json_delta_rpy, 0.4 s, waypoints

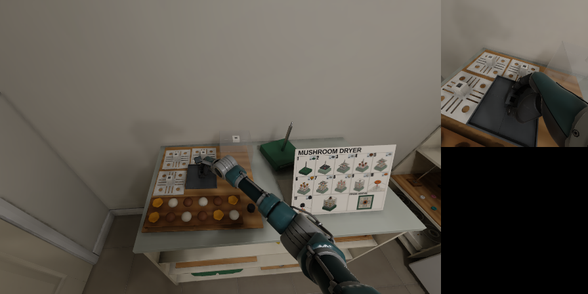R 644 110 85, -3 46 -89, 100 8 1, 23, tips 15 29 124, 24 67 125, 7 67 126, -10 42 57, -22 42 51. Base. Head 2 43. Camera 138 2 734, 73 3 -68, 4 -100 0

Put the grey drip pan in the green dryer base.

{"arm": {"position": {"x": -0.9, "y": -0.7, "z": 83.2}, "grip": 0.08, "thumb": {"thumb_x": 1.1, "thumb_y": 19.1, "thumb_z": -6.4}, "index": {"index_x": -1.2, "index_y": -9.3, "index_z": -2.5}, "middle": {"middle_x": -1.2, "middle_y": -10.6, "middle_z": -3.5}, "ring": {"ring_x": -0.2, "ring_y": 0.2, "ring_z": -0.1}, "little": {"little_x": 0.7, "little_y": -0.9, "little_z": 0.7}}}
